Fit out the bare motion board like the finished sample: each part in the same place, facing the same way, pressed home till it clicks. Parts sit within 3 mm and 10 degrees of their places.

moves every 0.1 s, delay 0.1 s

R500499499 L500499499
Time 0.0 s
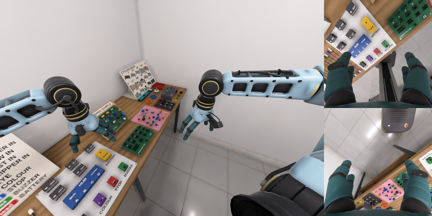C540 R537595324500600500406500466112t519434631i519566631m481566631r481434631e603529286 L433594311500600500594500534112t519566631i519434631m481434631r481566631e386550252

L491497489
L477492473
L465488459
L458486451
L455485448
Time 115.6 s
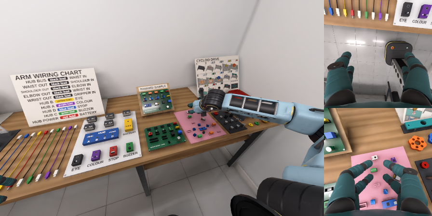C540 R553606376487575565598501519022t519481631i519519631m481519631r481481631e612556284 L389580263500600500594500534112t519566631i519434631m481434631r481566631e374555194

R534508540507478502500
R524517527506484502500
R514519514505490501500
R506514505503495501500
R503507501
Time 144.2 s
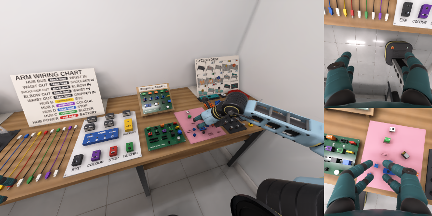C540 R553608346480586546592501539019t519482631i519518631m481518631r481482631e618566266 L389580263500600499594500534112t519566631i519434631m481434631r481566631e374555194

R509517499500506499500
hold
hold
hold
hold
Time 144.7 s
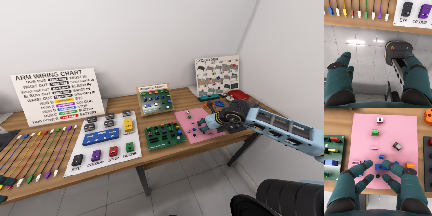C540 R556613346484587547595500532019t519482631i519518631m481518631r481482631e618566264 L389580263500600499594500534112t519566631i519434631m481434631r481566631e374555194

hold
R500505498
R499510497
R499514497
R500515498
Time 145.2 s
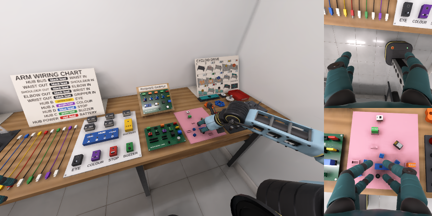C540 R556616345484587547595500532019t519482631i519518631m481518631r481482631e618566264 L389580263500600499594500534112t519566631i519434631m481434631r481566631e374555194

R501512499
R501509499
R500505499
hold
hold
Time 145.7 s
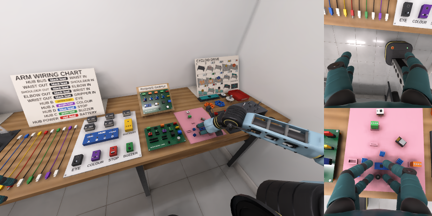C540 R556620345484587547595500532019t519482631i519518631m481518631r481482631e618566265 L389580263500600499594500534112t519566631i519434631m481434631r481566631e374555194

hold
Rt500505500i500495500m500495500r500505500
hold
Rt500505500i500495500
Rt500505500i500495500m500495500r500505500
Rt500505500i500495500m500495500r500505500
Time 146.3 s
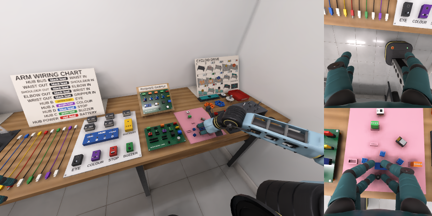C540 R556620345484587547595500532007t519488631i519512631m481514631r481487631e618566265 L389580263500600499594500534112t519566631i519434631m481434631r481566631e374555194

Rt500505500i500495500m500501500r500499500
Rt500505500i500495500m500501500r500499500
Rt500505500i500495500
R501498500500501500500t500501499i500497498m500494498r500506498
R501486500500504500500t500505497i500492496m500488496r500512496
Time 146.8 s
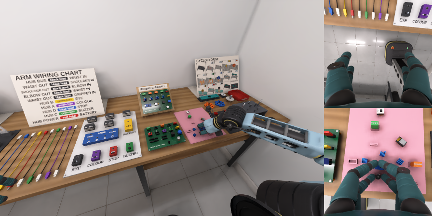C540 R556619345484587547595500532000t519493631i519507631m481513631r481487631e618566265 L389580263500600499594500534112t519566631i519434631m481434631r481566631e374555194

R499473499500508500500t500504498i500493497m500489497r500511497
R491465496500517500500t500503499i500496498m500493498r500507498
R481464493500527500500m500493498r500507498
R469473490501535500500t500502499
R461483487501539500500
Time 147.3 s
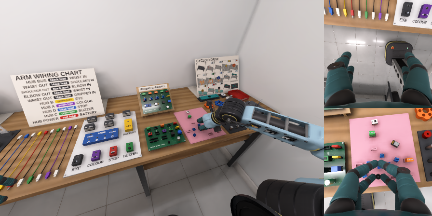C540 R552608344496587549600500507000t519494631i519507630m481513632r481488632e616562273 L389580263500600499594500534112t519566631i519434631m481434631r481566631e374555194

R457491486501542500500
R456495484501543500500e444457577
R456497484501544500500e433459572
R457498483501544500500e426464562
R456499483500544500500
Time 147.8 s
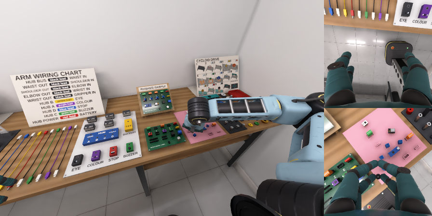C540 R534606338527587542584500445000t519494631i519506630m481513632r481488632e596546302 L389580263500600499594500534112t519566631i519434631m481434631r481566631e374555194

R455500482500544500500
R453502481500543500500e422486533
R453504480500541500500t500502499e425489524
R457509482500537500500e435494516
R464515485500531500500
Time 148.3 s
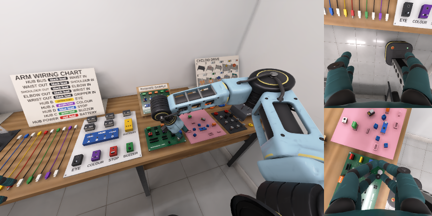C540 R518607331545586523545500411000t519494630i519506630m481513632r481488632e567540316 L390580262500600499594500534112t519566631i519434631m481434631r481566631e374555194

R477521490500522501500
R488522494501513501500
R497517497
hold
R501503499500501501500
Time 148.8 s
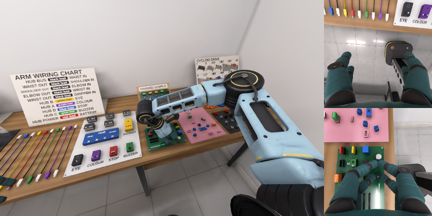C540 R512614328549586514526500404000t519493630i519506630m481513632r481488632e558543318 L390580262500600499594500534112t519566631i519434631m481434631r481566631e374555194

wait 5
Rt500501499i500497498
hold
Ri500497499
R501500499
R501502499
R501503498
R501505499t500502500
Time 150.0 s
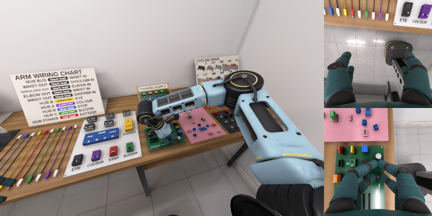C540 R512615328548587513526500403000t519493630i519506630m481513632r481488632e558544318 L389580262500600499594500534112t519566631i519434631m481434631r481566631e374555194

R501506499
R501506499
R501505499t500502499
hold
Rt500502499
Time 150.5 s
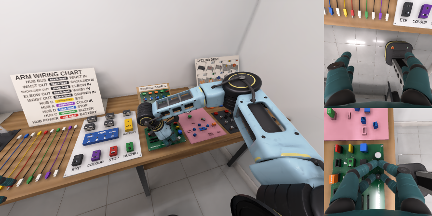C540 R512617328548586513526500403000t519493631i519507630m481513632r481488632e557545318 L389580262500600499594500534112t519566631i519434631m481434631r481566631e374555194

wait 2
Rt500501500m500493498r500506498
Rt500497500i500503499m500498498r500502498
Rt500491500i500509500m500502499r500497499
Rt500490501i500510501m500504500r500495500
Rt500492501m500504500r500495500
Ri500505501
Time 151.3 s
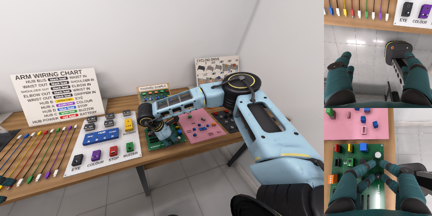C540 R512617328548587513526500403015t519484631i519515631m481516631r481484631e557545318 L389580262500600499594500534112t519566631i519434631m481434631r481566631e374555194

Rt500499500
hold
R501494500r500501500
R501481500501500501500r500501500
R507471507
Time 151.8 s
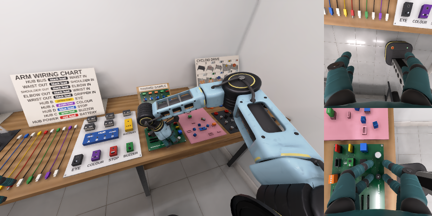C540 R511615328548587513526500403018t519483631i519517631m481517631r481483631e558544318 L390580262500600499594500534112t519566631i519434631m481434631r481566631e374555194

R518469521500500502500
R530475537499500503500
R540483550499500504500
R546490556499500505500
R549495559499500505500
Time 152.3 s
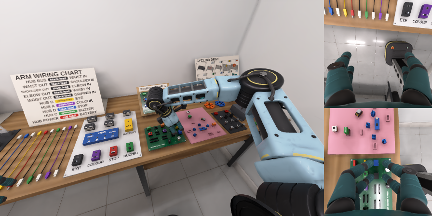C540 R524606344543589512526500403018t519483631i519517631m481517631r481483631e570542315 L389580262500600500594500534112t519566631i519434631m481434631r481566631e374555194

R549498560499500505500
R550501561499499504500
R549504560499499504500e514506496
R548505559500499504500
R541510550
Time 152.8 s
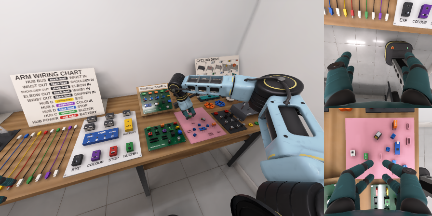C540 R541607366538592509526499403018t519483631i519517631m481517631r481483631e579544313 L389580262500600500594500534112t519566631i519434631m481434631r481566631e374555194

R529518534501500502500
R516522518
R507517508
hold
hold
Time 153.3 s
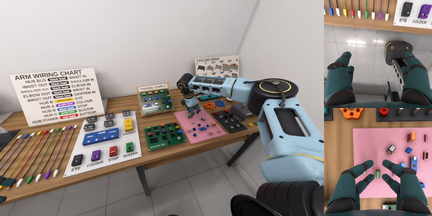C540 R549613375536593510526500403018t519483631i519517631m481517631r481483631e579548313 L389580262500600499594500534112t519566631i519434631m481434631r481566631e374555194

hold
hold
R500503498
R500507498500501501500
R500511498
R501513498
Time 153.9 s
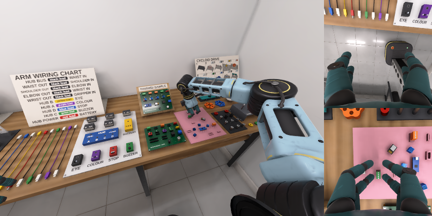C540 R549615375536593510526500403018t519483631i519517631m481517631r481483631e579548313 L389580262500600499594500534112t519566631i519434631m481434631r481566631e374555194

R501512499
R500509499501500500500
hold
R500502499
hold
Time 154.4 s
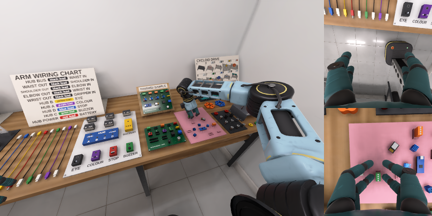C540 R548619374536593510525501403018t519483631i519517631m481517631r481483631e579550314 L389580262500600499594500534112t519566631i519434631m481434631r481566631e374555194

hold
Rt500506500i500494500m500495500r500505500
hold
Rm500495500r500505500
Rt500506500i500494500m500495500r500505500
Rt500506500i500494500m500499500r500501500
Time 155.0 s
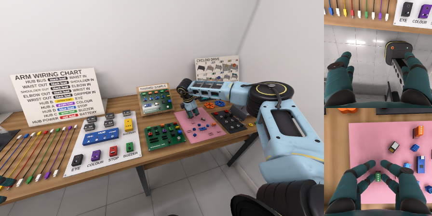C540 R548619374536593510525501403007t519489631i519512631m481514631r481487631e579550314 L389580262500600499594500534112t519566631i519434631m481434631r481566631e374555194

Rt500506500i500494500
R501498499t500503499m500498499r500502499
R501486499t500507496i500489494m500486494r500514494
R498473498t500517490i500474483m500471484r500529484
R486465492t500512493i500481488m500478489r500522489
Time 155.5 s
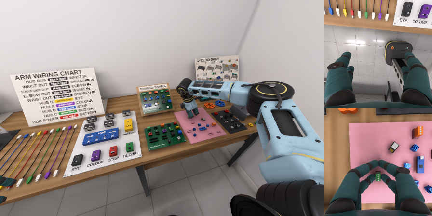C540 R548617374536593510525501403000t519495630i519506631m481512631r481489631e579548313 L389580262500600499594500534112t519566631i519434631m481434631r481566631e374555194

R471464484t500505498i500492496m500488496r500511496
R455473475t500499500i500499499m500494498r500505498
R443483469i500499499m500494498e471488508
R436493465499499499500e465491509
R434500465499499500500r500506498e459494510
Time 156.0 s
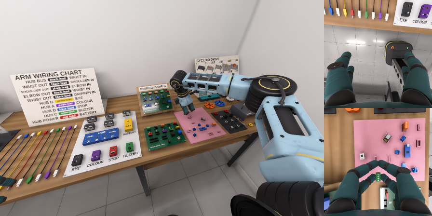C540 R534606367536593511525501403000t519493630i519507630m481512631r481488631e572544315 L389580262500600499594500534112t519566631i519434631m481434631r481566631e374555194

R443509469
R455516475
R472521484
R487522491
R496516496
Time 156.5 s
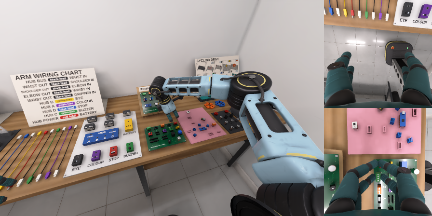C540 R514611357536593511526501404000t519493630i519507630m481512631r481488631e561545318 L390580262500600499594500534112t519566631i519434631m481434631r481566631e375555194

Ri500497499
Rt500502500
hold
Rt500502499
Rt500502499
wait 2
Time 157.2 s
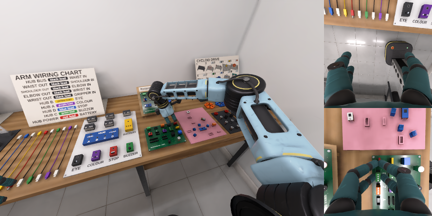C540 R514614357536593510526501404000t519494630i519507630m481512631r481488631e561546318 L390580262500600499594500534112t519566631i519434631m481434631r481566631e374555194

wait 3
R502501500499499501500
R502502500
R502504500
R502506500
R501507499
R501507499
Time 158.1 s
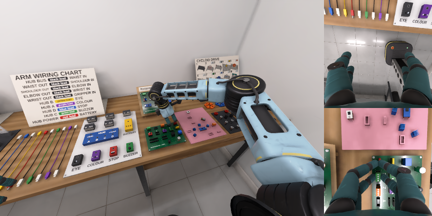C540 R514616357535593510527500404000t519494630i519507630m481512631r481488631e561547318 L390580262500600499594500534112t519566631i519434631m481434631r481566631e374555194

R501505499500500501500
hold
hold
hold
Rm500494498
Rt500498500i500500499m500497498r500503498
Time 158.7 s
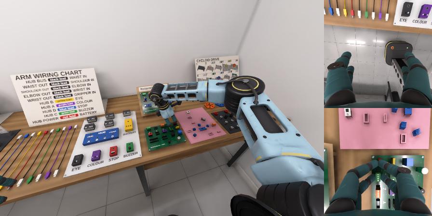C540 R514617357534593510527500404000t519493630i519507630m481512631r481488631e562548318 L389580262500600499594500534112t519566631i519434631m481434631r481566631e374555194

Rt500492500i500507500m500502499r500497499
Rt500488501i500511501m500506500r500494500
Ri500511501m500506500r500493500
Rm500505500
Rr500497500
Rm500501500r500499500
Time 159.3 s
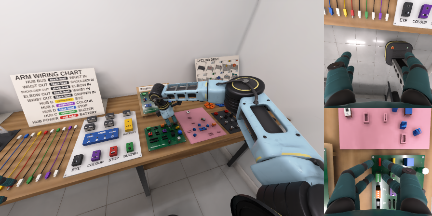C540 R514617357534593510527500404020t519482631i519518631m481518631r481481631e562548318 L390580262500600499594500534112t519566631i519434631m481434631r481566631e374555194

R501497500
R501485500500500499500
R503473502501499498500
R515470512502499494500
R529473525503498490500
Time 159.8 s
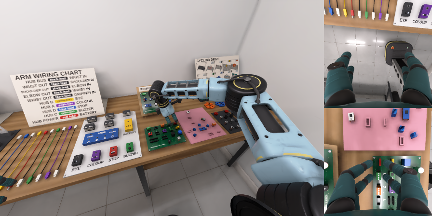C540 R516610359537592511528500404021t519482631i519519631m481519631r481481631e562545318 L390580262500600499594500534112t519566631i519434631m481434631r481566631e374555194

R541481536505497485500
R547488543506496483500
R550494545507496481500
R551498545507496481500
R552501545507496482500
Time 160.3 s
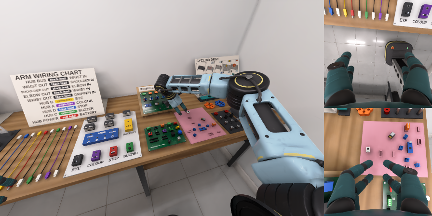C540 R533606374555582518532500405021t519482631i519519631m481519631r481481631e562544318 L390580262500600499594500534112t519566631i519434631m481434631r481566631e374555194

R549505543507497484500
R537514532506497487500
R522521519
R510519508503498495500
R504512502
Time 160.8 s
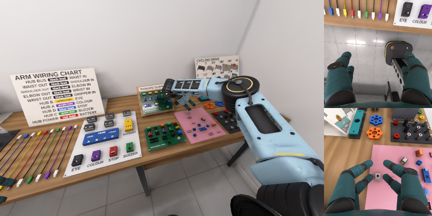C540 R547611386566571524535500406021t519482631i519519631m481519631r481481631e559549319 L389580262500600499594500534112t519566631i519434631m481434631r481566631e374555193

R502505500
hold
hold
hold
R501505499
R501511499
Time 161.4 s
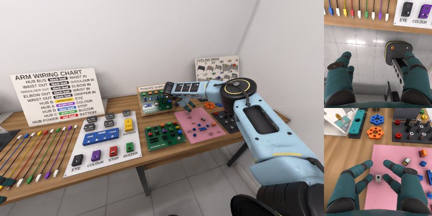C540 R547613386567570526535501406021t519482631i519519631m481519631r481481631e559550319 L389580262500600499594500534112t519566631i519434631m481434631r481566631e374555194

R501516499500500499500
R500517499
R500515499
R500511499
R501506499
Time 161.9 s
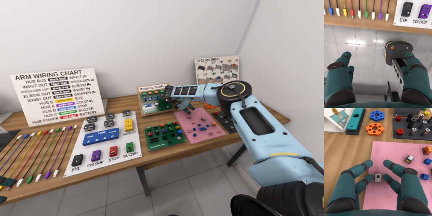C540 R547619386568569525535500406021t519482631i519519631m481519631r481481631e558553319 L390580262500600499594500534112t519566631i519434631m481434631r481566631e374555194

hold
R501501499
hold
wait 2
R501501499t500506500i500495500m500495500r500505500
hold
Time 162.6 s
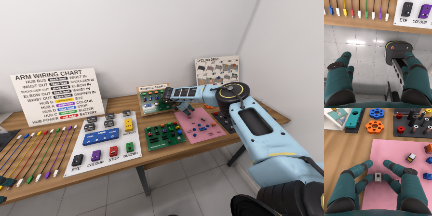C540 R547619386567569526535500406020t519482631i519519631m481519631r481481631e558553319 L390580262500600499594500534112t519566631i519434631m481434631r481566631e374555194

Rt500506500i500495500
Rt500506500i500495500m500494500r500505500
Rt500506500i500495500m500494500r500505500
Rt500506500i500495500m500493499r500505500
Rt500505500i500495500m500497499r500501500
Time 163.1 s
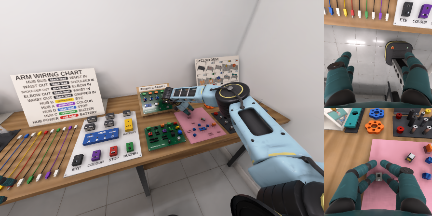C540 R547619386568569525535500406002t519492631i519511631m481517632r481488631e558553320 L389580263500600500594500534112t519566631i519434631m481434631r481566631e374555194

Ri500495500
Ri500495500r500499500
Rt500503498i500496498m500492497r500506498
Rt500506497i500492496m500487496r500511496
R501501500t500504498i500496497m500491497r500507498
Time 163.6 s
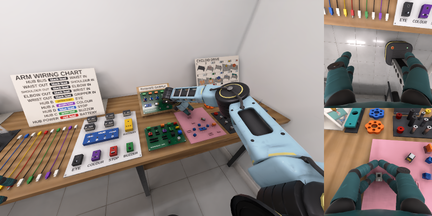C540 R547619386568569525535500406000t519495631i519507631m481516632r481489631e557553320 L389580262500600500594500534112t519566631i519434631m481434631r481566631e374555194

R501499500r500506498
R501496500
R501493500e499493499
R501486499
R500472498500500501500t500502499
R497461494500501502500m500492498
